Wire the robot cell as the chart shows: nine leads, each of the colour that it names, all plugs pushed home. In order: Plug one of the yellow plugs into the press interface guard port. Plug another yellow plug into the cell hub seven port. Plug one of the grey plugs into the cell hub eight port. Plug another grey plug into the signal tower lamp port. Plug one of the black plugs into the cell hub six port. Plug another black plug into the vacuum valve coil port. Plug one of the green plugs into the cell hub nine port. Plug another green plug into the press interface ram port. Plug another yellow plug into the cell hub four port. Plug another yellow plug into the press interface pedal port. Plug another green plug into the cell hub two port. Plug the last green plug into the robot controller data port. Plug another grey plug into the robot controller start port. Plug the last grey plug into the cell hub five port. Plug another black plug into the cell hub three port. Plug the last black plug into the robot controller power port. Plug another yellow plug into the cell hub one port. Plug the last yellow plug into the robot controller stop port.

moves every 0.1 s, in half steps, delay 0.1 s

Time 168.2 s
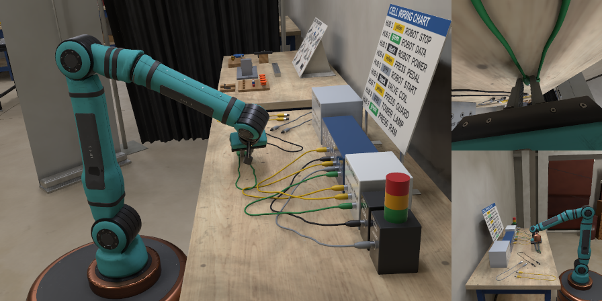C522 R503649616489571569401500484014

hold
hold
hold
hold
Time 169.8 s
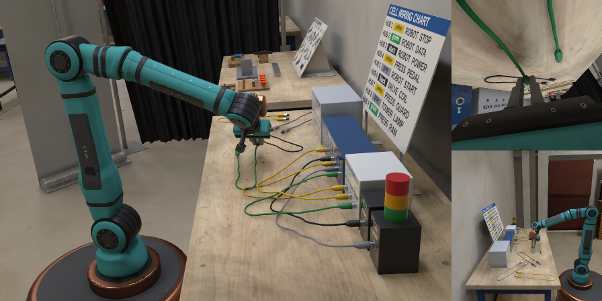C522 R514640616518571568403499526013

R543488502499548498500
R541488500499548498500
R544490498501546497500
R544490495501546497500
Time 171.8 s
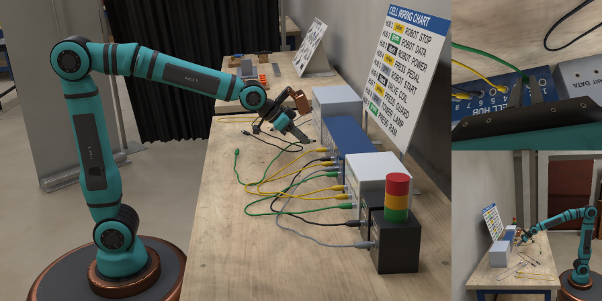C522 R554638605570571500500499600013

R522500498
hold
hold
hold
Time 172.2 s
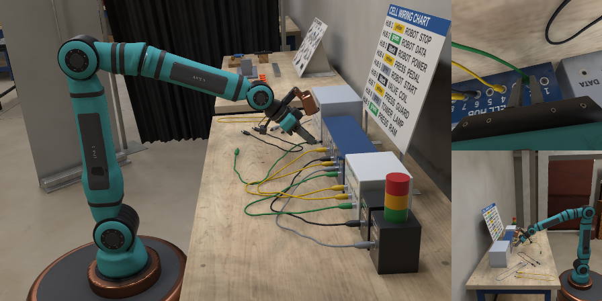C522 R558639605570571499502499600013

hold
hold
hold
R502498504
R506496506
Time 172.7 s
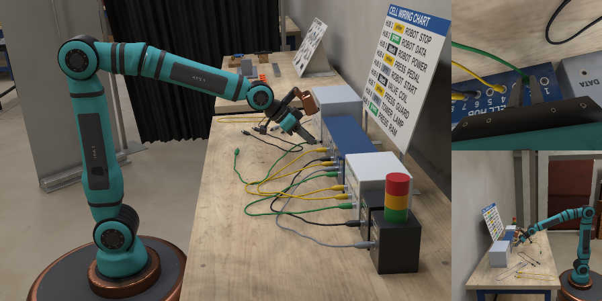C522 R558639605570571499502499600013

R510498506
R510498504
R510498500
R510496498
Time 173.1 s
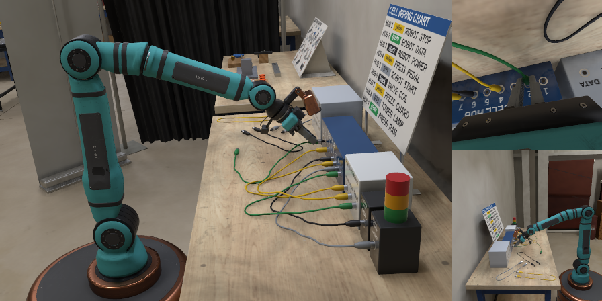C522 R560639606570571499502500600013

R510496498
R510498500
R512498502500500498500
R512498502500500496500
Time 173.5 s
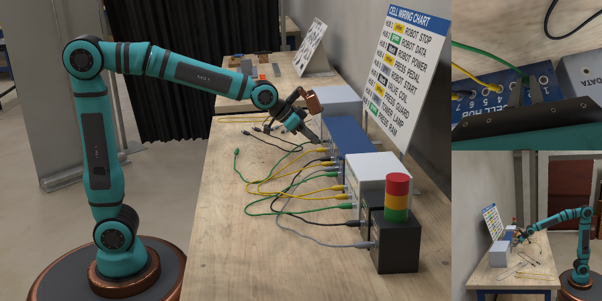C522 R562639606570571499502499600013

R514498502
R516500502
R514500502500500496500
R510500502
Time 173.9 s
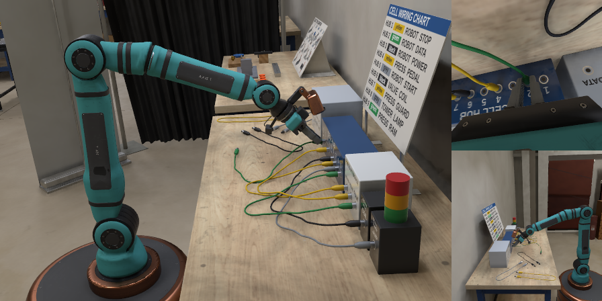C522 R563639606571571499502500600013

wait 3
R502498502
R498498502
R494496502500500500500
R492496502
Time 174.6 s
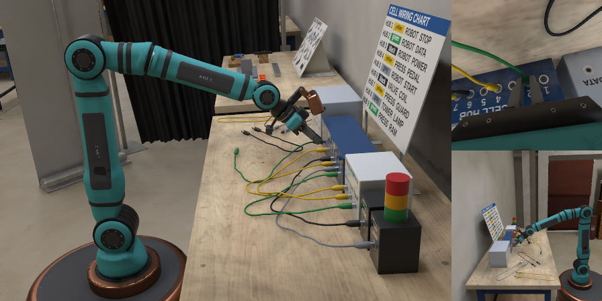C522 R563639606571570499502500600013

hold
R492496502
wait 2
R492496502500498502514
R492496502500498502512
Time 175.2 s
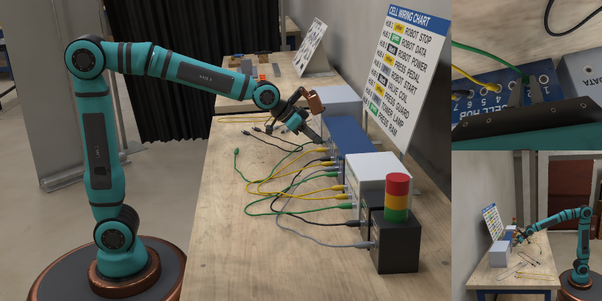C522 R563639606571570498502500600013

hold
R498498500
R492488500
R480470500
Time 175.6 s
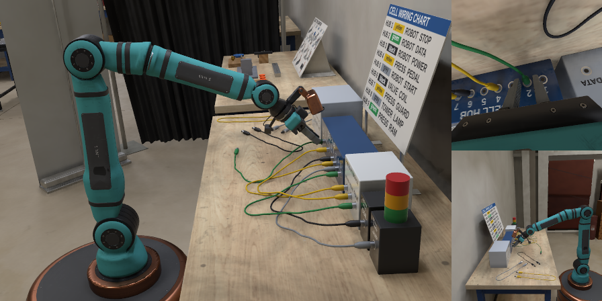C522 R562639606570571499502500600025

R460452499502494500500
R440440499502482498500
R426442495500470500500
R422450493500462500500
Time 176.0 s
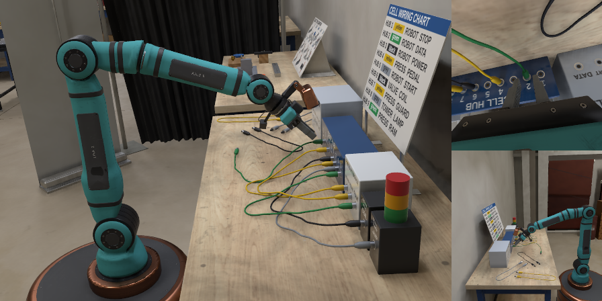C522 R559634606570571500500499600025

R424460493500456500500
R428464494502454500500
R428466493500454500500
R428466492500454500500
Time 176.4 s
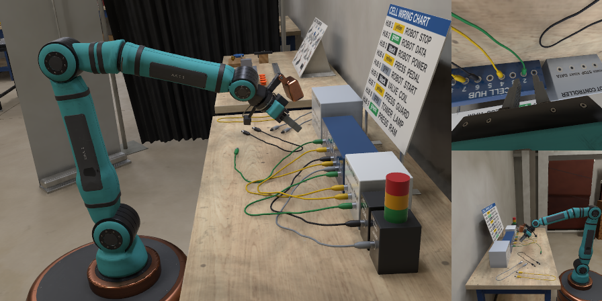C522 R545625605568571518475499597025

R427472493500454500500
R427478494500452500500
R427484496502452501500
R429488496502452501500
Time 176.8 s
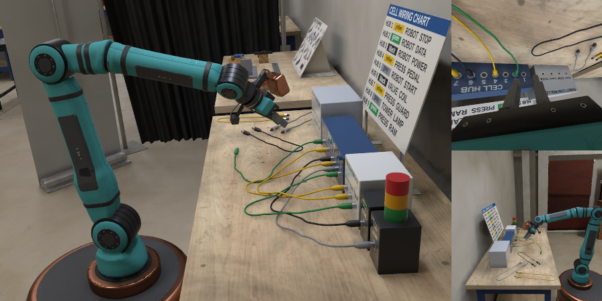C522 R532621604561571535450500587025

R428488496502454501500
R427490497500454500500
R426492496499454502500
R424492494499454501500
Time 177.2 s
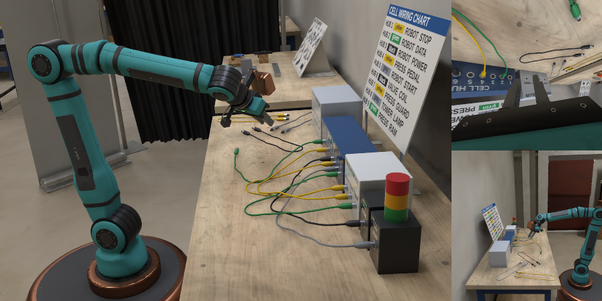C522 R521619603550570551429499570025

R424492492500454503500
R426492491501452502500
R427492491501452502500
R429494492499452503500
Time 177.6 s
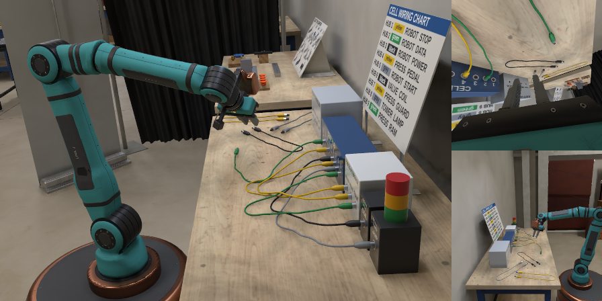C522 R508617602535570562413500549025

R431502495499456503500
R439516498499462503500
R456530500499472503500
R474540503
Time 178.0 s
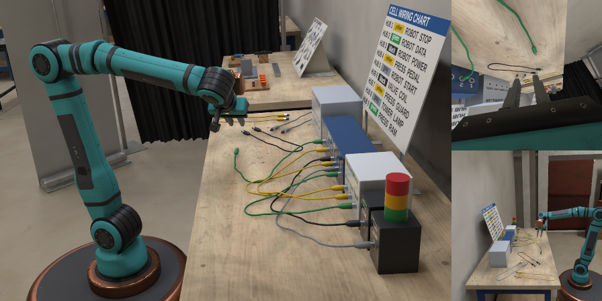C522 R498617601520570568404500528025

R488536503498492502500
hold
hold
hold
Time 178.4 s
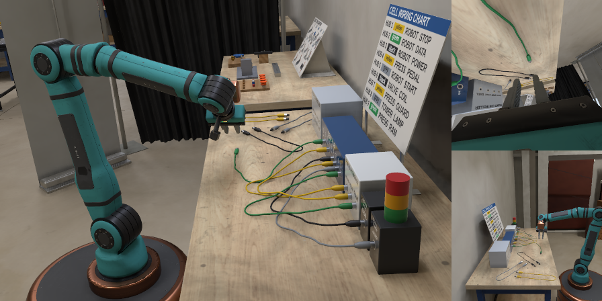C522 R494623602512571570402499518025

hold
R500508508500500500506
R502518520
R502532532502498500497
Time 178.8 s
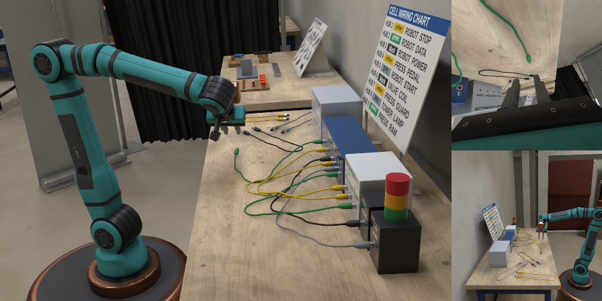C522 R494624602512571569402499518031

R502540542
R501546547502496500500
R501548551
R501548551502496498500
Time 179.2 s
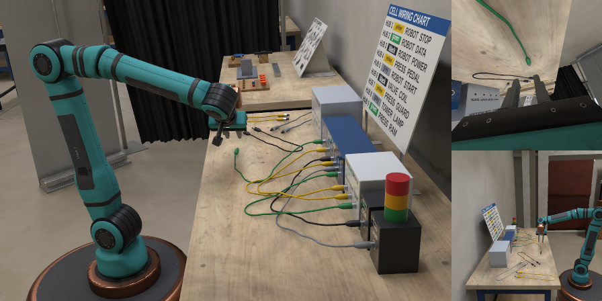C522 R495630608511570570401499517028

R503546552
R503548552504498497500
R502550552
R501550544502498500500
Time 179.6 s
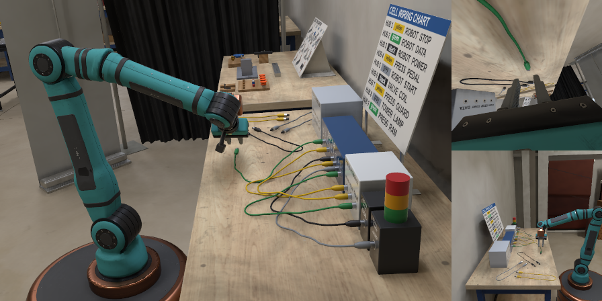C522 R495638616510570571401499515028

R499548533
R497540521
R496532513
R497518507
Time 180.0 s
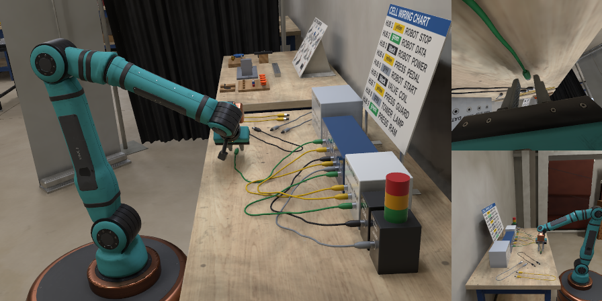C522 R496647623510569572401499514028

hold
hold
R498498500
hold
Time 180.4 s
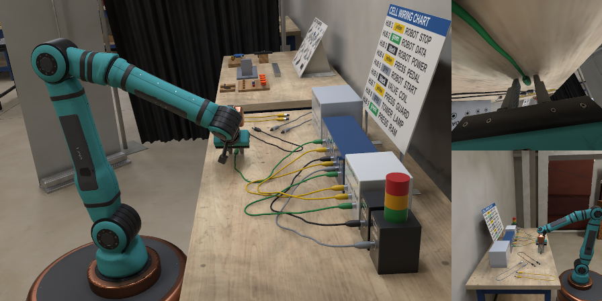C522 R495650624510569572401499514028

hold
R498498500500500500472
hold
hold
hold
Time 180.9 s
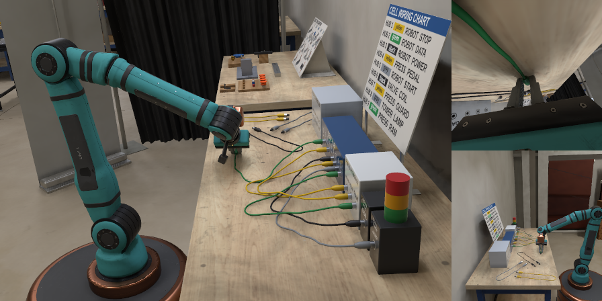C522 R495650624510569572401499514013

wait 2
R498484502
R501470506
R512454512500510498500
R527450518502520498500
R544458523502532498500
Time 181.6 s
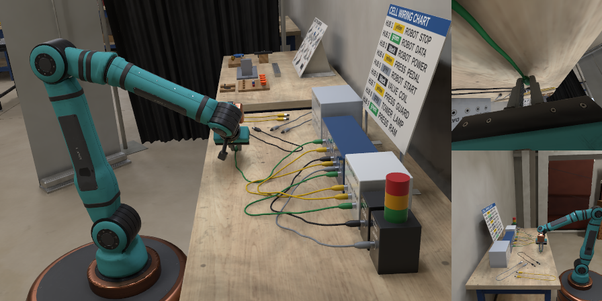C522 R496647625510569572401499514013

R554472526502538500500
R562482526500544500500
R564486526501546498500
R565486525501546497500
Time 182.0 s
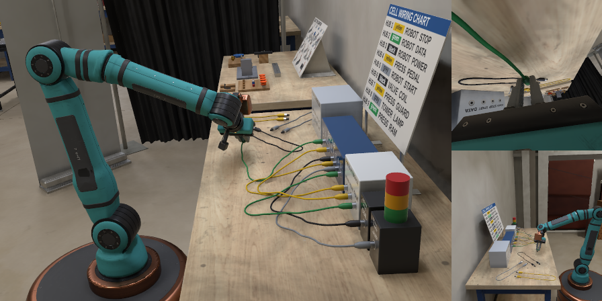C522 R505641629524569568406499535013

R565486523501546497500
R567486523499546498500
R567488524499546498500
R564490523499546498500
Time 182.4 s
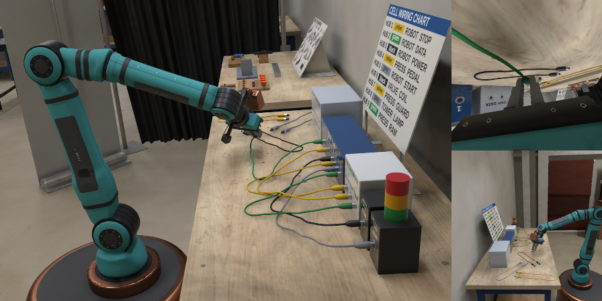C522 R516639633542569560419499558013

R562490522502548499500
R559490516501548499500
R557492512500546497500
R556494507498546499500
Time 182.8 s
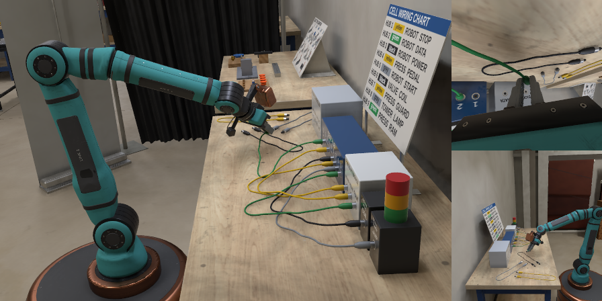C522 R527638637556569546437499578013

R554496506498546499500
R552494506501546498500
R552494509501544498500
R551492507501544498500
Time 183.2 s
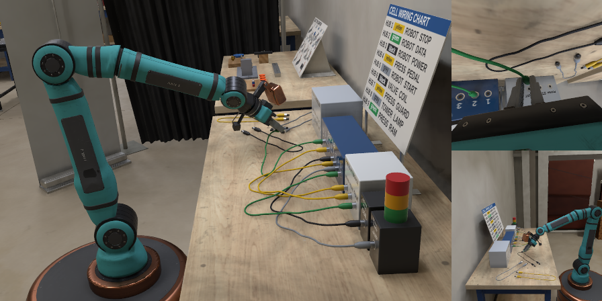C522 R536637638566569530460499592013

R551494506501544498500
R555496504501544498500
R563498504500542498500
R567502501498536498500
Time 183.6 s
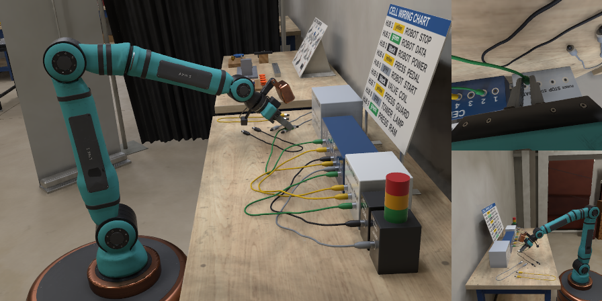C522 R545637639571569512484499599013

R564504498500526498500
R552504496
R540504496500506498500
R522502498
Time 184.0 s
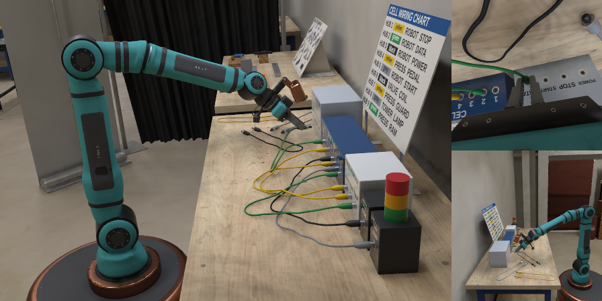C522 R556638639573569500500499600013

R510498498
hold
hold
hold
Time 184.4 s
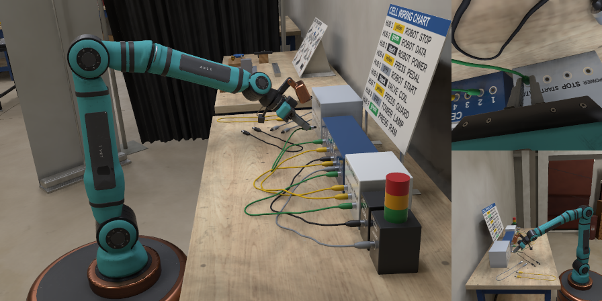C522 R559638639573568499501500600013

R502500498500504500500
R504500496
R504500496500504500500
hold
hold
